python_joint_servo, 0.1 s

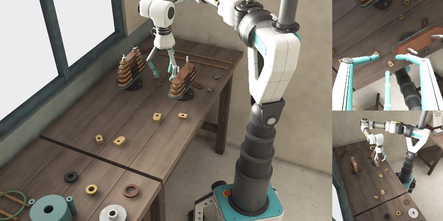R joints 87 77 -80 127 -87 96 56, 343 -281 195, -2 -1 -100, -100 10 2, 58, tips 0 -36 199, 30 17 199, -31 18 199. Torso joints 369. Base. Camera 546 1008 1051, -12 -77 -63, -98 17 -3
arm.servo_j([1.521, 1.339, -1.402, 2.225, -1.525, 1.673, 0.985])
arm.gripper.move(0.058)
arm.move_thumb(0.000, -0.036, 0.199)
arm.move_index(0.030, 0.017, 0.199)
arm.move_middle(-0.031, 0.018, 0.199)
torso.move(0.369)
base.move(0.000, 0.000, 0.000)

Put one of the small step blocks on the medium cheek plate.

arm.servo_j([1.440, 1.169, -1.460, 2.125, -1.647, 1.573, 0.824])
arm.gripper.move(0.056)
arm.move_thumb(0.000, -0.036, 0.200)
arm.move_index(0.030, 0.017, 0.200)
arm.move_middle(-0.030, 0.018, 0.199)
